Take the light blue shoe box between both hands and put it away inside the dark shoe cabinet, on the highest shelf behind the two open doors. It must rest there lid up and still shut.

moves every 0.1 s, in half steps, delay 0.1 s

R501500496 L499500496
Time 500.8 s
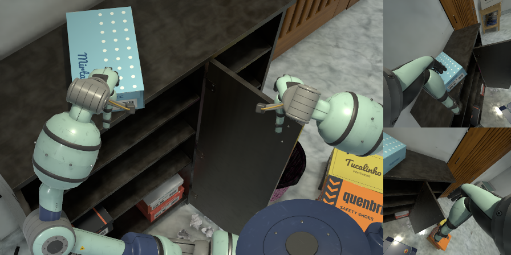C561 R557799427501600499510500599096t515488623i521606624m504606625r487607622e629781376 L458793424498600501490501401096t515512623i521394624m504394625r487393622e430802344

Lt507496501i500497499m500499500
Lt537474501i501491496m500491499r500496499
Lt558443487i503475486m500478495r499487495
Lt551418467i505469479m500461482r497472485
Lt512411453i505470475m500464479r495469480
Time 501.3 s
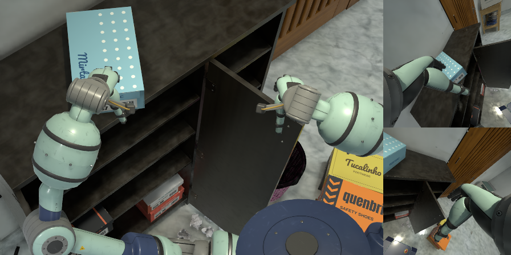C561 R557799427501600499510501600096t515488623i521606624m504606625r487607622e629781376 L458793424498600501490501401075t573462613i524373613m504371620r486379616e430802344

Lt487436463m500480487
Lt480466480i501494493m501491492r498489489
Lt485487493i500497496m501496496r499495495
Lt492495498
Rt507504501i500503499m500501500 Lt496498499r500499499
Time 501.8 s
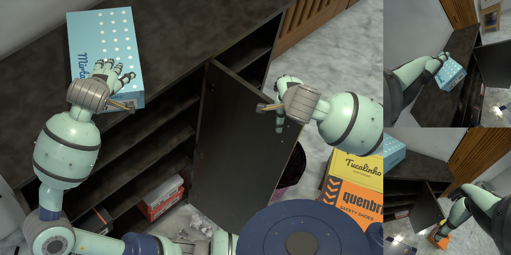C561 R557799427501600499510501600096t515488623i521606624m504606625r487607622e629781376 L458793424498600501490501401029t558397575i526359601m505347602r482355597e430802344

Rt537526501i501509496m500509499r500504499 Lt501500500r500500499
Rt558557487i503525486m500522495r499513495 Lt501500500r500499499
Rt551582467i505531479m500539482r497528485 Lt499499500r500500499
Rt512589453i505530475m500536479r495531480
Rt487563462m501520487 Lt500500499r500501501
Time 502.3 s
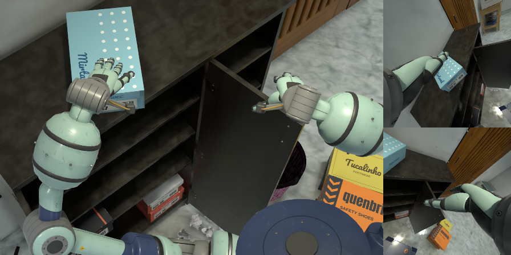C561 R557799427501600499510501599057t579568596i526637605m504644611r485633609e629781376 L458793424498600501490501401028t556396575i526359601m505347602r482355597e430802344

Rt480534480i501506493m501509492r498511489
Rt486513492i500503496m500504496r499505495 Lt500500499
Rt492505498r500503497 Lt499500500
R499492496 L501494496
R499480496e496492517 L501480496e508470519
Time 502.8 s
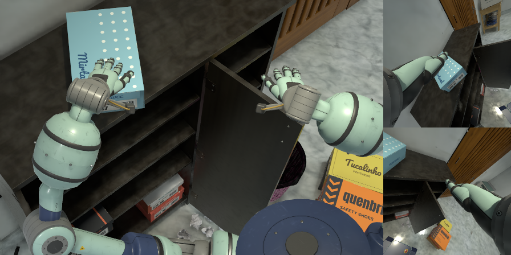C561 R557799427501600499510501599029t556604575i526641601m504653602r482645598e629781376 L458793424498600501490501401028t555396574i526359601m505347602r482355598e430802344

R499466496e496474519 L501466496e506456519
R499462496e498466519 L501462496e505450519
R501474496e498480519 L499474496e505462519
Re498498519
L499498496
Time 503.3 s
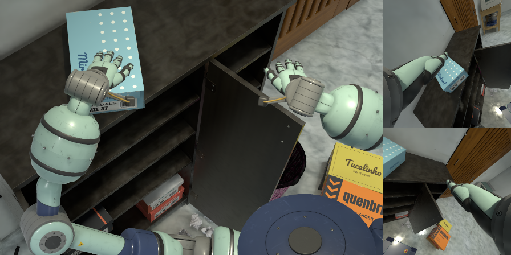C561 R557792427501600499510500599029t555604575i526641601m504653602r482645598e630773376 L458786424498600501490501401028t555396574i526359600m505347602r482355598e430794344

hold
hold
Rt500500499
R497498497 L501498487502498500500
R491502504503496505500 L500500463504488499500
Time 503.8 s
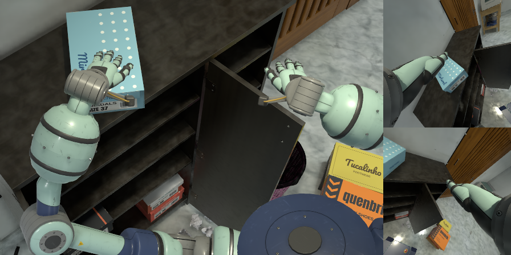C561 R557792427501600499510501600029t555604574i526641601m504653602r482645598e629774376 L458786424498600501490501400028t555396574i526359600m505347602r482355598e430795344

R483510514505494513500 L501500432507478496500
R476522522505492519500 L507500406510470491500
R471530525505490523500 L516502394511468487500
R468534528506488527500 L524502398512472483500
R466536530504488528500 L528504407514478480500
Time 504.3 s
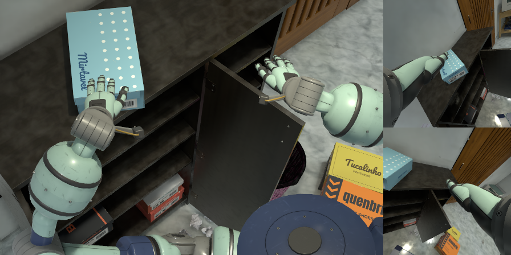C561 R550798434484599504502497600029t555604574i526641601m504653602r483645598e634779382 L461787402506599511515510402029t555396574i526359600m505347602r482355598e425804330

R466536530502490528500 L529506419513484476500e493526463
R464534531502492528500 L529510430513488475500e496526464
R462532529502492528500 L531510437515490474500
R461532527502492528500 L532508441516492472500
R461530527501492531500 L531506450516496472500
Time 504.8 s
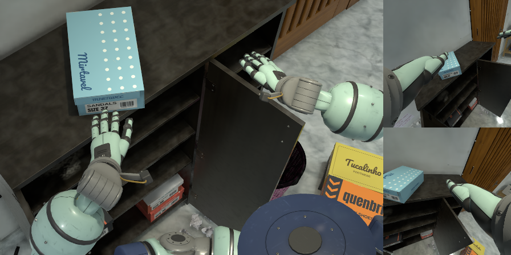C561 R540807442460591503495494600029t555604574i526641600m504653602r483645598e639788391 L470789385526593526530518406029t555396574i526359600m505347602r482355598e422815321

R461532527501494531500 L529508458516498472500
R459532528499494529500 L529508465518498473500
R457530528499494529500 L528508469520500473500
R457528526497496530500e492548543 L527508473520502473500
R456526524495496530500 L524510480520504473500
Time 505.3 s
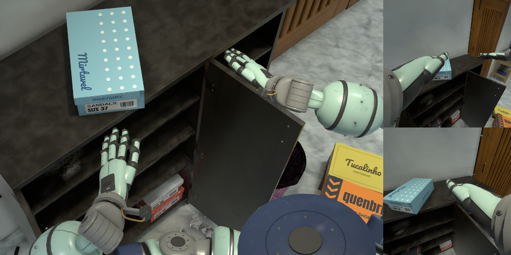C561 R528814451437578500491493599029t555604574i526641600m504653602r483645598e640798400 L478791377548577541536525410029t555396574i526359600m505347602r482355598e417828324

R454524525494496528500 L522512487522506472500
R454526525494498528500 L522516497524508472500
R453524525492500528500 L525520513525510476500
R454520523492500528500 L528522524524512480500
R461514519493500522500 L527522529521512485500e505536665
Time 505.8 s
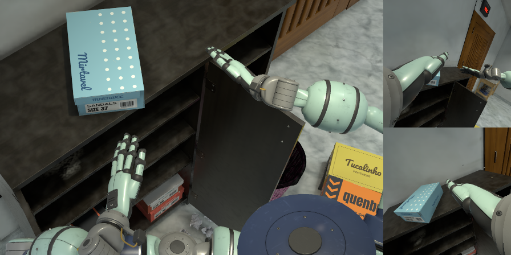C561 R516820458419559494491497599029t555604574i526641600m504653602r483645598e635808408 L486795379567554551536536414029t555396574i526359600m505347602r482355598e412840350

R472510511493500516500 L522518526518510488500e518532638
R486504501496500509500 L513510511e515524589
hold
hold
L500496492500500500500
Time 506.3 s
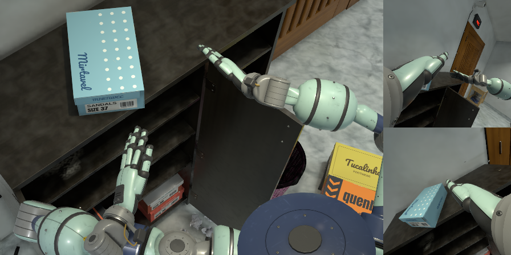C561 R512821460415553492490499600029t555604574i526641600m504653602r483645598e633811410 L489798383572546552535541415029t555396574i526359600m505347602r482355598e414843365

hold
R500500498
R498500499500500502500 L497500507502502500500
R492502500499500504500e494520510 L494504528510512498500e530544604
R484506502497500507500 L489508552515520494500e551580642
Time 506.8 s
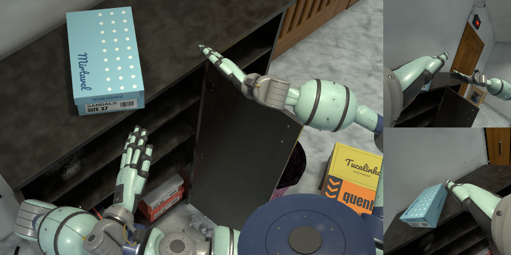C561 R512821460414551492490499600029t555604574i526641600m504653602r483645598e633812411 L489798385575544550532543416029t555396574i526359600m505347602r482355598e416846372

R474510510494498512500 L481514576513522487500e566616633
R465514516493500514500 L474518590510518479500e568638591
R459514518490500519500 L465520590500508475500e556636547
R454514513488502519500 L459522581492498475500e549612526
R455512510486504520500 L451524571486492476500e539588509
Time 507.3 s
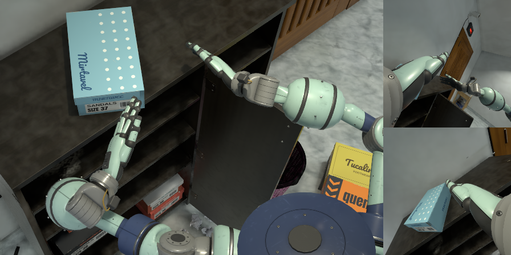C561 R502824466408538489490505599029t555604574i526641600m504653602r483645598e626819415 L482802408586527543530541414029t555396574i526359600m505347602r482355598e429874391

R457508510486504520500 L442528569483486479500e523576484
R459508509486506518500 L434534571481482482500e519566477
R457506508483506516500 L428538570481480482500
R458502506481506515500 L423542567482480484500
R462496503481506515500 L422544563482478484500
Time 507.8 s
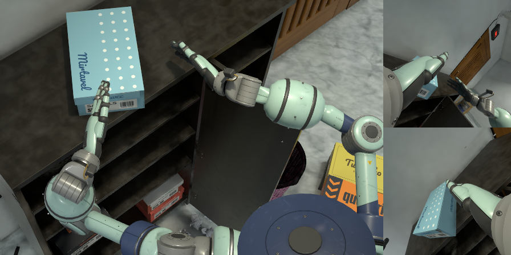C561 R491825470403522489493518598029t555604574i526641600m504653602r483645598e615826418 L465812428584520551548520414029t555396574i526359600m505347602r482355598e434889387

R465488498481506515500e457512502 L425542558484478483500
R466482494481506515500e458496497 L428542552486478485500
R469476489482506512500e463482492 L429544549490476484500
R475472487484506510500e465476492 L433544548493476479500
R483476488485504508500e475480491 L444540542497478478500
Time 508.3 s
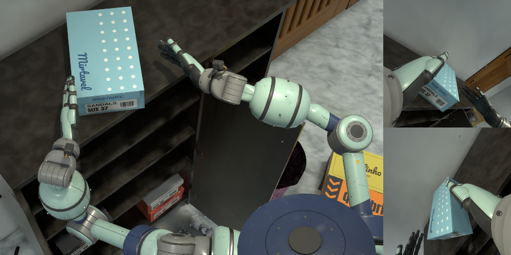C561 R483819470401508491494534594029t555604574i526641600m504653602r483645598e606822417 L446824444575514565566501425029t555396574i526359600m505347602r482355598e439898384

R489478488489502505500e479494497 L457534535499482480500
R495486489495502503500e486508501 L474520520501488485500
R498494490e490512502 L489506507
R500500490500500500500
hold
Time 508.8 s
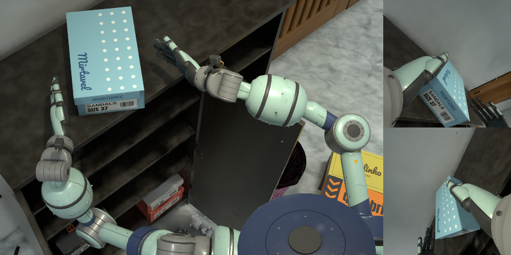C561 R481816470400505492494538592029t555604574i526641600m504653602r483645598e604819416 L439829450570507572572494431029t555396574i526359600m505347602r482355598e443903384

hold
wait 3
L501496494
L500496492
Li500499499
R502500491
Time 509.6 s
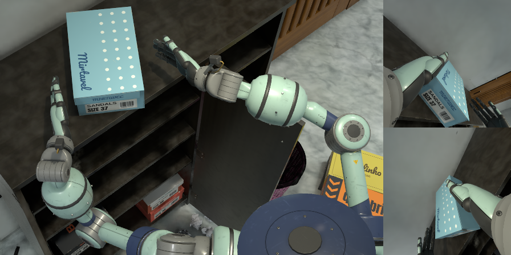C561 R481816470400505492494539592029t555604574i526641600m504653602r483645598e604819416 L439828449569507572572494431029t555396574i526358600m505347602r482355598e443903384

hold
R500502492 L500500498i500499498
R496510493 L503506503500502500500
R491522496 L509514510
R486540501 L513532522500506500500i500500499
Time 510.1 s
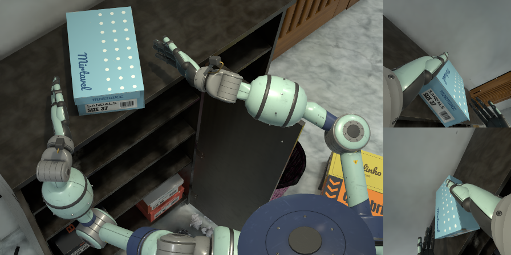C561 R480818470400505492494539592029t555604574i526641600m504653602r483645598e604820416 L440830451570507571571494430028t555396574i526359601m505347602r482355598e444904384

R483558506502502500500 L515548529500508500500
R479570509502504500500 L509560529500510498500i500499499
R477570507502504500500 L499562521500510498500i501496495
R478558501501504498500 L495550505500512498500
R481542496501504498500 L495534495500510500500
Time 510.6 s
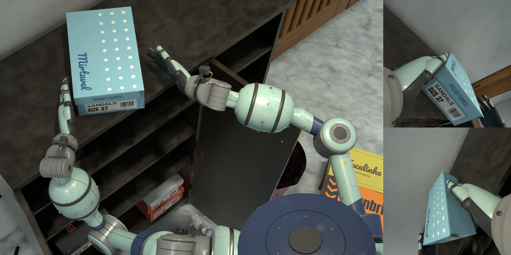C561 R475834474400506494497537593029t555604574i526641600m504653602r483645598e598831418 L442844457576507564565493424028t555396574i526360601m505347602r482355598e452912381

R490522492502502500500 L498516492500506500500
R498510492 L499504494
hold
hold
R489502490 L507498496500504500500
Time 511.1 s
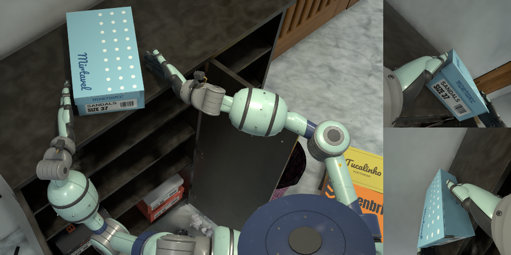C561 R473836474400506495498536593029t555604574i526642600m504653602r483645598e596834419 L442846456578507562563493422028t555396574i526360601m505347602r482355598e453913380

R478502487 L513498495500508498500
R472502484i500501499 L517496494500510498500
R475502487 L517496494500510498500
R474502485 L521496495502510500500i500497496
R474500485i501501498 L524498497502510500500i501498497
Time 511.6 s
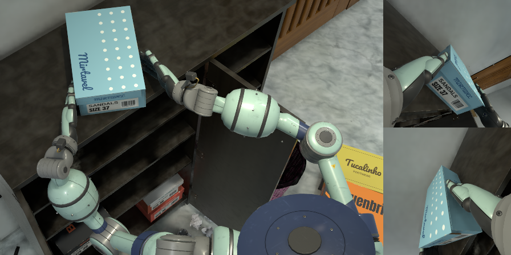C561 R467837474400506496499536593032t555604574i526644597m504656599r483646596e590834417 L446846456582506557557492418030t555396574i526357598m505346601r482355597e453913381

R477494481r499500500 L522492497500510500500t498499500i501499498
R484486475i500497503m500496505 L520484497i501503503m500502502
R490474467 L521472491t500500501i501501500m500503503
R497468462i500496504m500495507 L524466486t499500501i501504503m500504504
R496476464i500496504m500494507r499496504 L520474489502510500500i502501500r501502502
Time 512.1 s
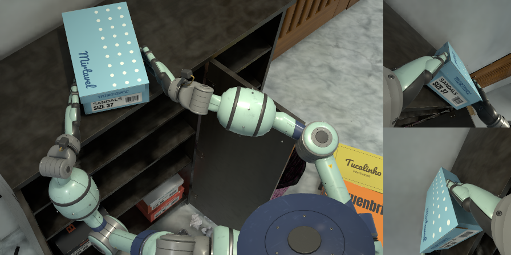C561 R467832473400507499502536593034t555604574i527646594m505658596r482649593e589830416 L449841454582506556557492418031t555396574i526355596m504345599r482354596e451911382

Ri500495504m500491510r499496505 Lt501501501i502504503m500503504
Ri500495504m500491510r499494507 Lt501501501i502501499m500503504r501502503
Ri500497501r499494507 Li502503501
Ri500496502r499493508 L511498502i503500497m500505506r501503503
Ri500497500m499492510r500493508 Lt500501502r501504504
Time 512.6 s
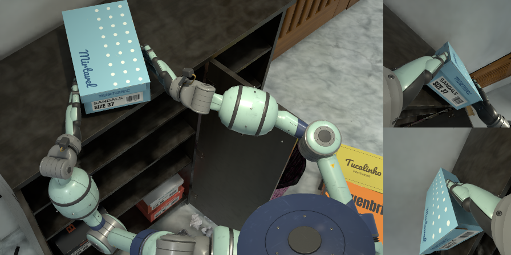C561 R467830473400507499502536593032t555604574i527645595m505657598r482647594e589829416 L449840453582506556557492418031t556396574i527355594m505344599r483353596e450910382

Ri501499499m499491510r500492508 Li502500498
Ri500499500m500490511r500491509 Lm500506508r500504504
Rm500488513 Li499498500m500507508
Ri500499502r499492508
R495502470i500499502m500488513r499492509 L518498498i498500502m500508509
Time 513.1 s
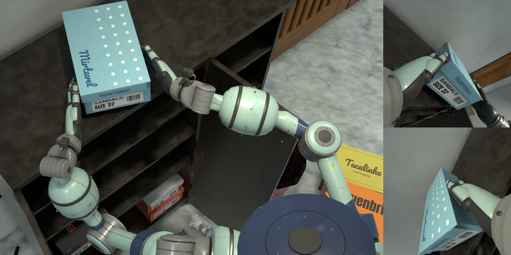C561 R467830473400507499502535593032t555604574i527643594m504656598r482646595e589829416 L449840453582506556557492418032t556396574i528353592m504344599r482355596e450910382

R510498463499494502500i500499502m500487513e518502506 L530496489500516500500t499501502i499504505m500507508r501504505e510498518
R529494456i500499502m500486514r500491510 L544492477500520500500i499503504m500508509
R543490447497496505500i500499502m500486514 L556490468502524500500r501505505
R554490440497496505500i500498504m500486514r500491509 L568488464501526498500i499502503r501504504
R565488434497498505500r500491509e578496509 L576488458500530498500t499500501m501508509
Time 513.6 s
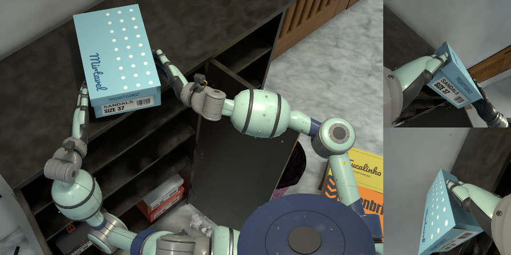C561 R479828467400507504506535593030t555604574i527642597m504654600r482645597e602828418 L458838447587506549549492413032t555397575i527355595m503345600r482356597e452911383

R572488432499498504500i500500501e585494505 L583486452500534498500t498500501i500503503m501509509r501504505
R574488428499498504500m500487513r499491509e584498501 L585484450501536498500t499500501
R574488428497498503500i500501499m500487513e582504497 L585482450501536498500t499500500m502509510r502504504
R575486427495498503500i500501499e581504494 L586484447500538498500t501499499i500503503m502510510r502503503
R574486429495498503500e580504490 L586484447500540498500m502510511
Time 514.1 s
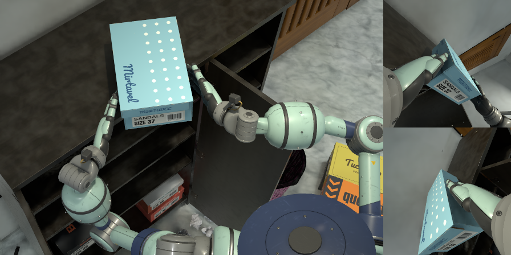C561 R502825453401507513515536592030t555604574i527643597m505654601r483645597e624824417 L477835434595505530531490405031t554396576i527356596m504345600r482356598e452910385

R574488429497500503500e577502486 L582486448501542496500i500503504m502511511r502503504e509500510
R571490426495500503500m499486513r499492509e574502483 L580488447499544494500i500503504m502511512e499502496
R568490423494502501500 L576490445496546493500m502512512r501502503
R562492422492504502500m499485514 L571494444496546491500m502512512r501501502
R554500424490504500500r499492509 L563500446495548489500m502512513r501502502
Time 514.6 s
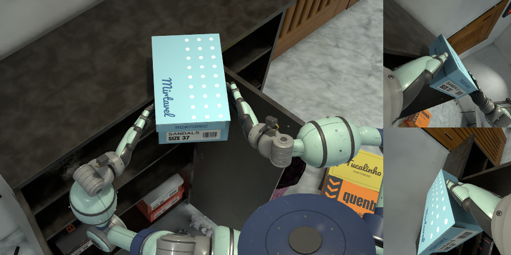C561 R524823438404510524526538589031t555604574i527644596m504655600r482646597e641818410 L495832420600502504504486401030t555396575i527357598m504345600r483357600e451910384

R542510426487506499500r499490510 L552510449493548489500m502513513r501503503
R526522428485508497500m500484515e514490491 L540524452489546488500
R509540432485506497500i499499501r499489511 L528544454489542486500i499501501m502513513r501501501
R493564442485504497500m500483516r499490510 L517568457489538486500i499500500m502513513
R479586456485500497500r499491509 L508588465491530486500e572570420
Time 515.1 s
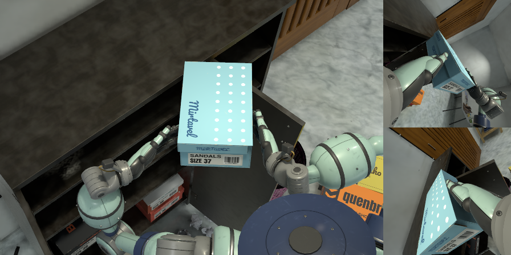C561 R535833424410521537543544579031t555604574i527644596m504654601r482646597e640810407 L501841409598493479478477405029t555396575i527358599m504346601r483358601e460919377

R469600472487496499500 L504600474493522487500i500499499r500500499e572566401
R462602486490488502500r499490510 L500604484495514489500m502514514e561550389
R455600500493482504500i500499502m500482517 L495600489498506492500i500499499r500498498e557536401
R447590512496476507500r499489511 L490590494501496494500i500499499m502515515r499497497e542520408
R442576526500468508500m500481517 L488574501505488497500m502516515r499498498e524508416
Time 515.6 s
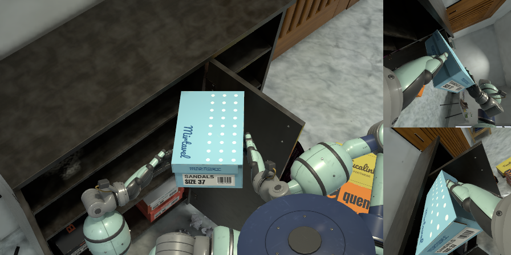C561 R529858425410529533543547577031t555604574i527644596m504655600r482646596e631823416 L497867407598488484481472406030t555396575i526357597m504345600r483356598e472931344

R438560535503464512500i500498502m500481517 L485558508508484498500m502516516e508498428
R435546540505462513500i500497503m500481517r499489511 L487540513510482500500e503494452
R434534542505462513500 L486530520511482502500m502516516e500492471
R430526543503462514500i500499501 L483522524511482502500e492492485
R426520542503464514500 L480518529509482502500e481490490
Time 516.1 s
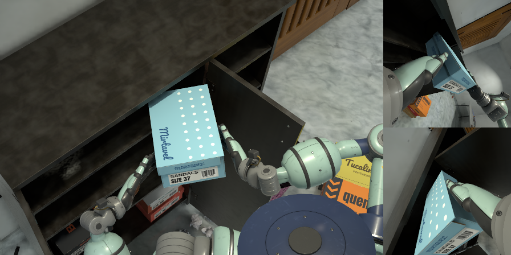C561 R516870438404524512522544587030t555604574i527643598m504653602r482644598e634837418 L490878413599494512510477403030t555396575i526356597m504345600r482355597e475928324

R419518539503464514500m500482516 L475516533509482502500e472490492
R414518538503464514500e470574511 L469514534509482504500m503516515e478496509
R410520537501466514500e457596510 L465516537509482504500e488504527
R410524537500470516500i500500499e444588507 L464520541507484503500m503517515e479500523
R409528533502472516500m500483515r500491508e431566506 L463526545507486503500m503517515e473498525
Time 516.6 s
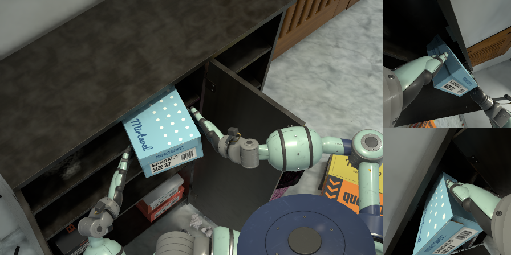C561 R498875453402519492500540592029t555604574i527643598m504653603r482644598e625852420 L478884424592499539538483409030t555396575i526356597m504347602r482355597e473926318

R408534528501472514500i500501499 L461532544507486504500e483506535
R409540523499474513500 L460540542505486505500
R412546518499476513500 L461546544505488503500e493512541
R415556516499480513500m501484514r499492508 L463554545505488503500e482504529
R420564510498482511500r499493507 L469560542505488505500m501515514e481502525
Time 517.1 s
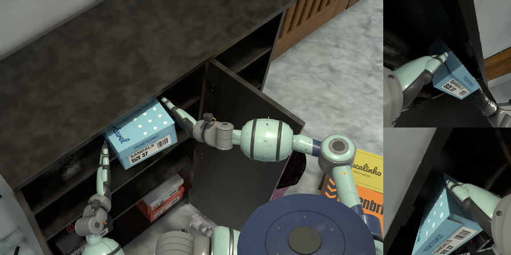C561 R479887465403513479485537592030t555604574i527644597m504652603r482643599e604859420 L464895436581503559559488420029t555396575i526356597m506348603r482355597e474926319

R429566502498482509500m501485514 L474566539503490505500e480502521
R441560495498484509500r500492508 L483562533503492503500e483504523
R458550487m501485513r500493507 L493554524502494501500m500515514e482500519
R473542480497490507500m500486513 L500546516502496500500e483500516
R486530476m500486512r499494506 L504532509502502500500
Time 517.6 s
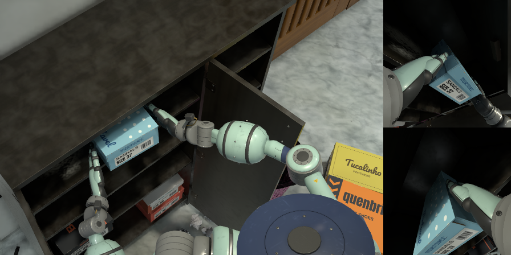C561 R469902471404511474479535591029t555604574i527644597m505651605r482642600e586865415 L456911443569506572572491431029t555396575i526356597m505347602r482355597e474926316

R493522477m499488511r499495505 L508520506502504500500
R495510477r500496504 L509510504m501514513
Rm499489509r500497503 Lm501513511
Rm498490509r500498502 Lm500512511
Lm499511510
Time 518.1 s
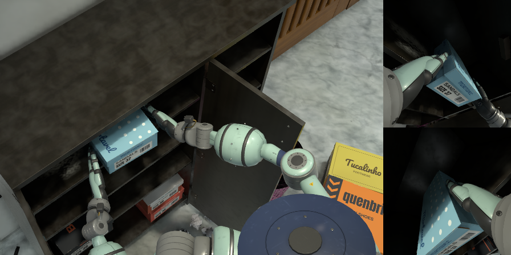C561 R468904471404511473478535591029t555604574i527644597m506650605r483642601e584867414 L455913443568506573574492433028t555396575i526356597m506349605r482355597e475926316

R497502476497494503500m498491509r499499502 L507498504500506498500
R506500482498498500500m497491508r499499501 L502494501500498500500m499510509e476498514
R514500489500500498500m497492508 L498492500502490500500m498509509e476494503
R521502491500500498500 L495490497502484500500m499508507e491498504
R524502486501502498500m499494505r500502498 L500488490500482500500m500506505e510506508
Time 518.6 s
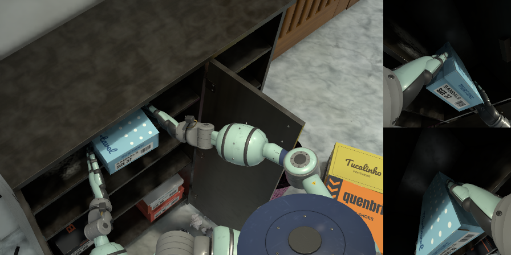C561 R470904472404513474480534592027t555604574i527644597m503646610r482639605e587867415 L454912444561506579579492440025t555396575i526356597m503356612r482355597e474924313

R532502472501502498500m500499501r500505495 L508490480498484499500e521508503
R540504452501502498500m501504496 L517492467498488499500m501494495e529506493
R548502431m501509492r501503496e580560498 L530492454498492499500m501491492e534498478
R554502414502500500500m501508492r500503496e586586482 L538492444498494499500m501490491e533488464
R560500406m501505494r500502497e585588468 L543494437497496497500m500493492e533482457
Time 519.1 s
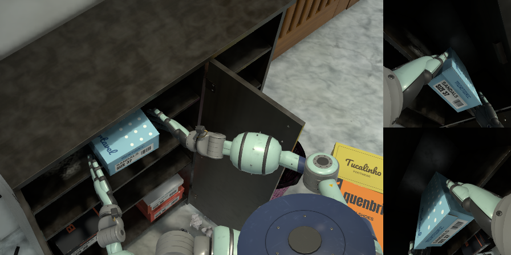C561 R481904460404515477483533593029t555604574i527644597m504651605r483642601e607882414 L460910436552508585585490449027t555396575i526356597m504351607r482355597e481921303

R558496406e575568468 L542496435497500497500e538482460
R555498409500498502500 L539498438497502497500e541484466
R545500420e551550464 L533498447497500497500m500499499e537486475
R533500437e536534471 L527498459497500497500e529492485
R521500456e524514486 L518498471e520502499
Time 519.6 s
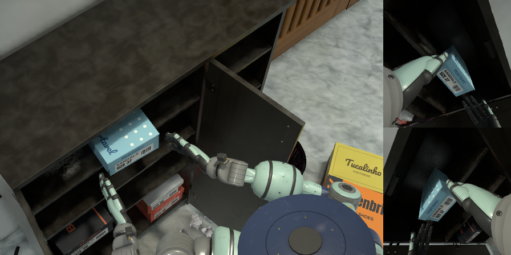C561 R494904440404515478483532593030t555604574i527644597m505653602r482642601e623901402 L469909422551509585586485450030t555396575i526356597m504347602r482355597e490911287

R509500477e513496501 L507500484
Re504488507
hold
hold
R499498494502500500500
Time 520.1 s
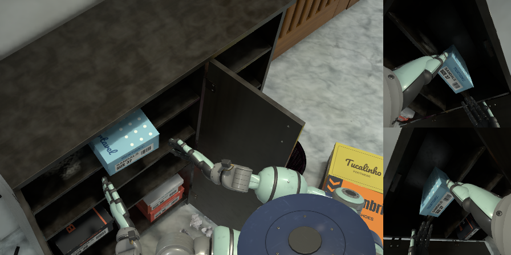C561 R496904437404514477483532593030t555604574i527644597m505653602r482642601e624902401 L470909420552509585585485450030t555396575i526356597m504347602r482355597e490909286

R499498494
R499498494500500500500 L501502494
R499500496
hold
L499502496
hold
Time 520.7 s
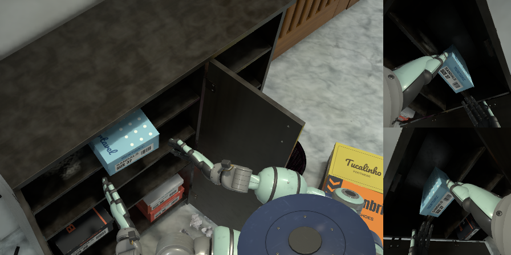C561 R496904437404514477483532593030t555604574i527644597m505653602r482642601e624902401 L470910420552509585585485450030t555396575i526356597m504347602r482355597e490909285

R499500494
R488500482500498502500
R473500465501494504500
R461504454503492505500e468522487 L499500494
R452508452506490507500e458530479
R449508456506490509500e455530475
